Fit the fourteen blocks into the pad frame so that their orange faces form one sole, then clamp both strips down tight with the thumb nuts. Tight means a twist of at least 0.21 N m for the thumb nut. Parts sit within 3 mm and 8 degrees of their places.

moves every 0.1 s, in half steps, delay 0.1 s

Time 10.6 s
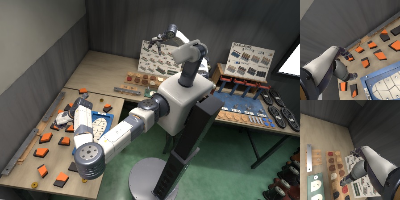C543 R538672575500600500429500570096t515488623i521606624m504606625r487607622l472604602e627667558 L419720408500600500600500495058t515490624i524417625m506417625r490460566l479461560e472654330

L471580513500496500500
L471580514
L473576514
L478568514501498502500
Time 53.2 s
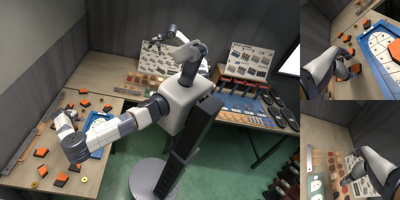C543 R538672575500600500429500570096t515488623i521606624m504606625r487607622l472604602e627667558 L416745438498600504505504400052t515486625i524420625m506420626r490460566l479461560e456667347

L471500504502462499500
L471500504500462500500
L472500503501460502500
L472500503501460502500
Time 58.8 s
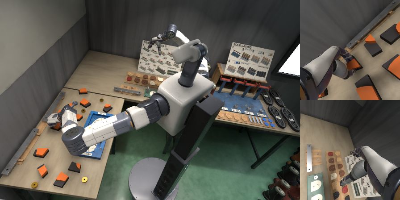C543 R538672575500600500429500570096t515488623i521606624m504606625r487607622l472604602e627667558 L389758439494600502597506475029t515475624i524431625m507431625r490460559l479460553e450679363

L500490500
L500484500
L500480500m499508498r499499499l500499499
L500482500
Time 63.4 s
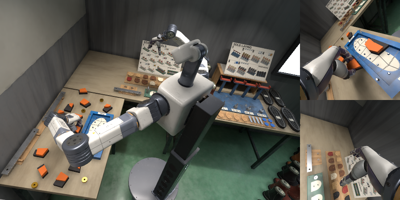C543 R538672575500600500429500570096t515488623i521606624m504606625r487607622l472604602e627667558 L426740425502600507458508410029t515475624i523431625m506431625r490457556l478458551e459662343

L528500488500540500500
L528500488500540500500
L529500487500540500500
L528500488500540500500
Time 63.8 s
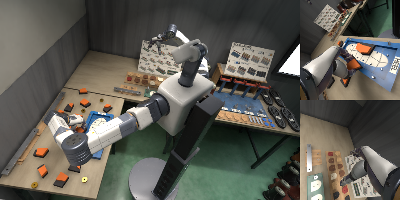C543 R538672575500600500429500570096t515488623i521606624m504606625r487607622l472604602e627667558 L432741422504600506434508426029t515475624i523431625m506431625r490457556l478458551e458664345

L528500488500540500500e490502512
L528500488499540498500
L529498490499540498500
L530500489499540498500
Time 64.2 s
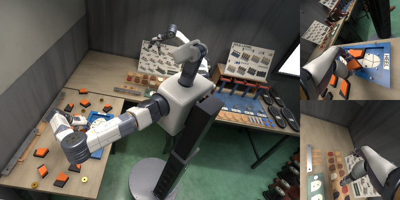C543 R538672575500600500429500570096t515488623i521606624m504606625r487607622l472604602e627667558 L439741419506600505413508451029t515475624i523431625m506431625r490457556l478458551e456665347

L529498487500540500500
L529500487500540500500
L529500487500540500500
L528500488499538498500
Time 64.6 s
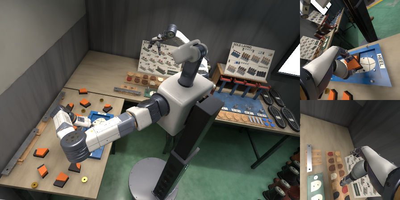C543 R538672575500600500429500570096t515488623i521606624m504606625r487607622l472604602e627667558 L444740417507600504404508474029t515475624i523431625m506431625r490457556l478458551e455666348

L528500488499538498500
L526502489500538500500
L524504490500536500500
L522506491500532500500
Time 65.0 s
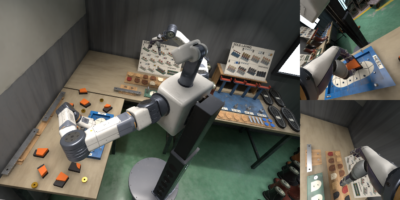C543 R538672575500600500429500570096t515488623i521606624m504606625r487607622l472604602e627667558 L451741414508600501400508505029t515475624i523431625m506431625r490457556l478458551e454668350

L519510493499526498500
L515516495499518498500
L510522497498510501500
L504520500
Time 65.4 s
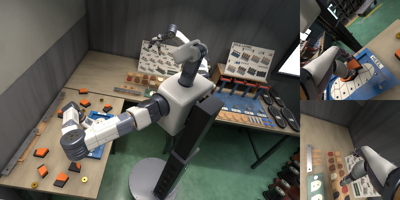C543 R538672575500600500429500570096t515488623i521606624m504606625r487607622l472604602e627667558 L454743412509600500403509521029t515475624i523431625m506431625r490457556l478458551e453669352

L500514500500502500500
L500506500
L500502500
hold
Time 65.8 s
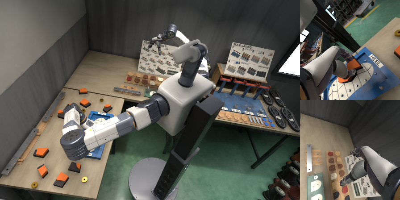C543 R538672575500600500429500570096t515488623i521606624m504606625r487607622l472604602e627667558 L455746412508600499403508523029t515475624i523431625m506431625r490457556l478458551e453670353

L500500500
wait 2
L498500501
L496500500
L494504501
L496508500
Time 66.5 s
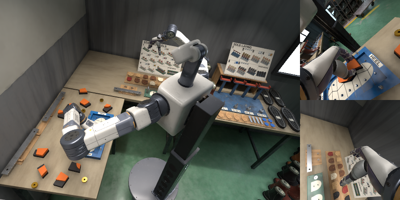C543 R538672575500600500429500570096t515488623i521606624m504606625r487607622l472604602e627667558 L454746412508600499403508523029t515475624i523431625m506431625r490457556l478458551e453670353

L499510498
L501510497
L500512500
L500512500
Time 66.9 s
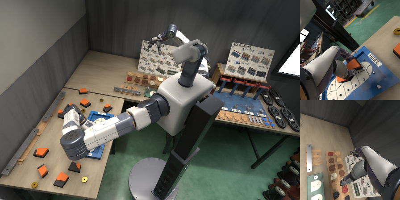C543 R538672575500600500429500570096t515488623i521606624m504606625r487607622l472604602e627667558 L454748412508600499403508523029t515475624i523431625m506431625r490457556l478458551e453671353

L501510502
L499510503
L498510501
L500510500
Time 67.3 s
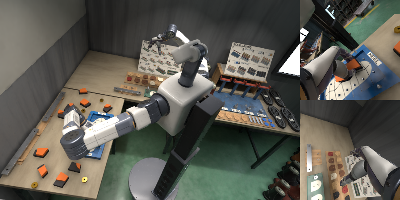C543 R538672575500600500429500570096t515488623i521606624m504606625r487607622l472604602e627667558 L454751413508600499403508523029t515475624i523431625m506431625r490457556l478458551e453672354

L502510499
L502510499
L503512501
L503512501
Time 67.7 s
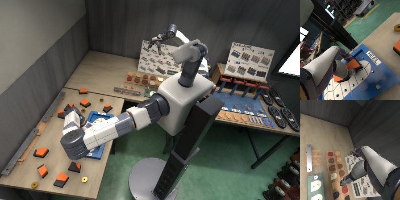C543 R538672575500600500429500570096t515488623i521606624m504606625r487607622l472604602e627667558 L454753412508600499403508523029t515475624i523431625m506431625r490457556l478458551e452673355

L503510501
L500510500e496496504
L500510500
L500510500
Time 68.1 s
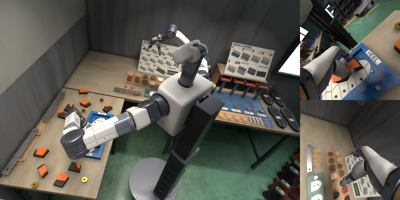C543 R538672575500600500429500570096t515488623i521606624m504606625r487607622l472604602e626667558 L454756413508600499403508523029t515475624i523431625m506431625r490457556l478458551e452673356

L500508500
hold
hold
Lt500492498i500505499m500504498
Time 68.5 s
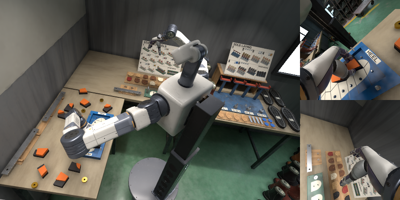C543 R538672575500600500429500570096t515488623i521606624m504606625r487607622l472604602e626667558 L454757413508600499403508523031t515476624i524429626m506430625r490457556l478458551e452674356

Lt501500500i500500501m500501500
Lt500502500i500498500m500498500
Lt500504500i500496500m500496500
Lt500507500i500493499m500493500r500501502l500501501
Lm500494500r500500504l501502505
Li500497500r500501504l500501504
Lt500501500m500499500r500503504l501502504
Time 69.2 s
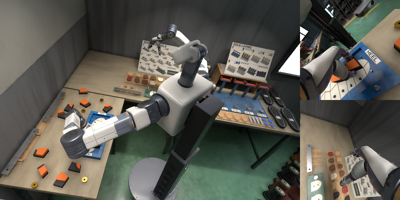C543 R538672575500600500429500570096t515488623i521606624m504606625r487607622l472604602e626667558 L454757412508600499403508523043t515482624i524423625m506424625r490458558l478459552e452674356

Li500501500r500502504l500501504
Lr500501505l500501504
hold
hold
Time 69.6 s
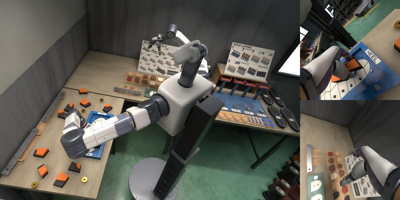C543 R538672575500600500429500570096t515488623i521606624m504606625r487607622l472604602e626667558 L454757413508600499403508523045t515483624i524423625m506423625r490460565l478461559e452674356

L500496500500498500500
L501490502501496502500
L500482500500494504500
L500474500500492504500
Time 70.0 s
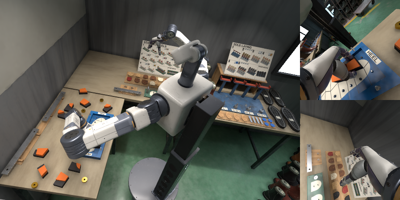C543 R538672575500600500429500570096t515488623i521606624m504606625r487607622l472604602e626667558 L454755413508600500402507521045t515483624i524423625m506423625r490460566l478461559e452673355

L500464500501490506500
L501460502499488507500
L502462499499488507500
L502470499500490504500
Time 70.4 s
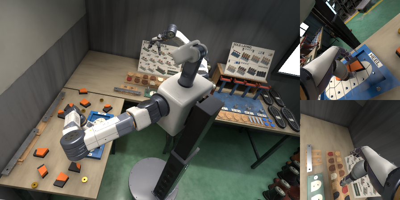C543 R538672575500600500429500570096t515488623i521606624m504606625r487607622l472604602e626667558 L454748413503600500401503514045t515483624i524423625m506423625r490460566l478461559e454669351

L500478500500492504500
L499488503
L498494501
L500498500
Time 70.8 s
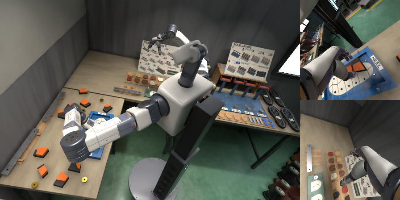C543 R538672575500600500429500570096t515488623i521606624m504606625r487607622l472604602e626667558 L454744413500600500400500509045t515483624i524423625m506423625r490460566l478461559e455667349

hold
hold
B500499495
B502498482
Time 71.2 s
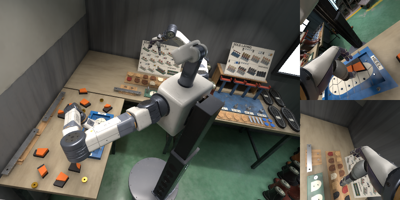C543 R539672575500600500429500571096t515488623i521606624m504606625r487607622l472604602e627667558 L454744413500600500400500510045t515483624i524423625m506423625r490460566l478461559e455667350

B504496465
B506493449
B507493441
B507493441
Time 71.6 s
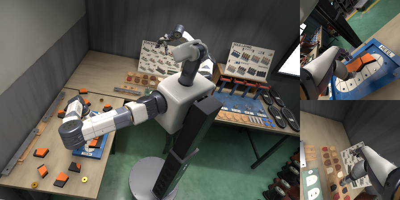C543 R560672583500600500440500580096t515488623i521606624m504606625r487607622l472604602e645667553 L454744434500600500403500523045t515483624i524423625m506423625r490460566l478461559e446667371

B506494448
B505496461
B502498479
hold
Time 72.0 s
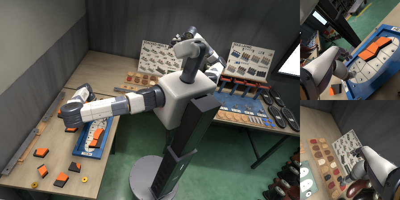C543 R580672587500600500450500586096t515488623i521606624m504606625r487607622l472604602e660667547 L456744452500600499406500535045t515483624i524423625m506423625r490460566l478461559e440667390

hold
hold
hold
hold
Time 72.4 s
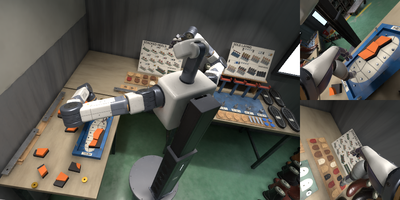C543 R579672586500600500449500586096t515488623i521606624m504606625r487607622l472604602e660667547 L456744451500600500406500535045t515483624i524423625m506423625r490460566l478461559e440667389

hold
hold
hold
L497500499500498500500
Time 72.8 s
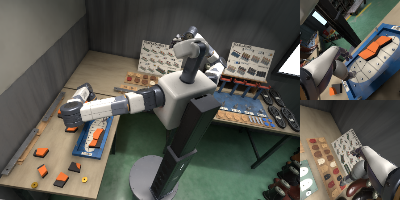C543 R579672586500600500449500586096t515488623i521606624m504606625r487607622l472604602e660667547 L456744451500600500406500535045t515483624i524423625m506423625r490460566l478461559e440667389

L498500501500494500500
L496500502500488500500
L492500502500484500500
L487500502500478500500
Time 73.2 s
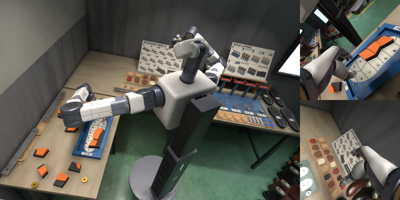C543 R579672586500600500449500586096t515488623i521606624m504606625r487607622l472604602e660667547 L455744451500600500404500528045t515483624i524423625m506423625r490460566l478461559e441666388

L483502502500472500500
L483500502500466500500
L482500505501462502500
L480500505501460502500
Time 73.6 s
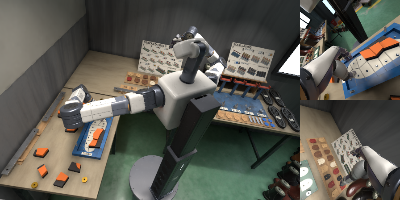C543 R579672586500600500449500586096t515488623i521606624m504606625r487607622l472604602e660667547 L452744452500600500400500505045t515483624i524423625m506423625r490460566l478461559e442665385

L479500504500460500500
L479500504500460500500
L480500505500460500500
L482502505501460502500
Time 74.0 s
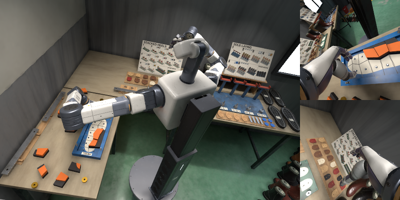C543 R579672586500600500449500586096t515488623i521606624m504606625r487607622l472604602e660667547 L448744453500600499403500476045t515483624i524423625m506423625r490460566l478461559e443662381

L481502503501460502500
L481500503500460500500
L479500504500460500500
L479500504500460500500
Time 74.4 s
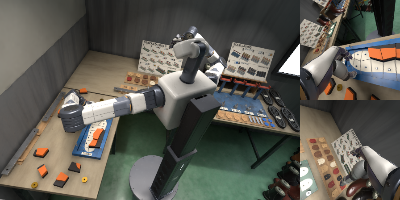C543 R579672586500600500449500586096t515488623i521606624m504606625r487607622l472604602e660667547 L443744454500600499414499449045t515483624i524423625m506423625r490460566l478461559e445659377

L479500504501460502500
L479498504501460502500
L481498503500462500500
L479498504500460500500
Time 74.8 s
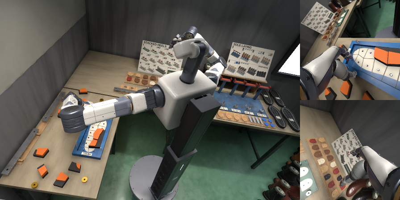C543 R579672586500600500449500586096t515488623i521606624m504606625r487607622l472604602e660667547 L439744455500600499432499427045t515483624i524423625m506423625r490460566l478461559e447657374

L480500505500460500500
L482502505501460502500
L481502503501460502500
L481500503500460500500
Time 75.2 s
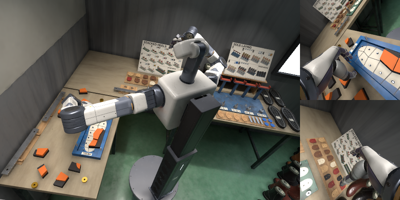C543 R579672586500600500449500586096t515488623i521606624m504606625r487607622l472604602e660667547 L435745456500600499455499410045t515483624i524423625m506423625r490460566l478461559e448654372

L482500505500460500500
L480500505500460500500
L480500505500460500500
L480500505500462500500
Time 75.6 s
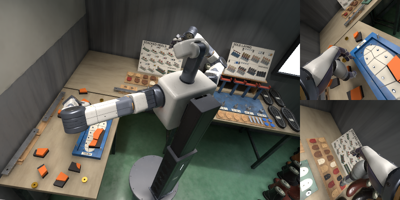C543 R579672586500600500449500586096t515488623i521606624m504606625r487607622l472604602e660667547 L431745456500600498479499402045t515483624i524423625m506423625r490460566l478461559e449652370

L479500504499460503500
L479500504499460503500
L482502505500460500500e503498496
L482502505500460500500
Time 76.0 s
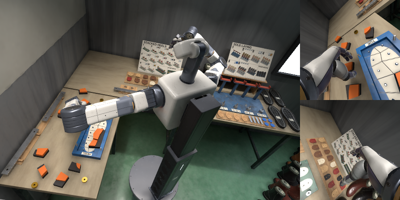C543 R579672586500600500449500586096t515488623i521606624m504606625r487607622l472604602e660667547 L427745457500600498507498400045t515483624i524423625m506423625r490460566l478461559e450650370

L480500505500460500500
L479498504500458500500
L479500504500458500500
L479500504500460500500
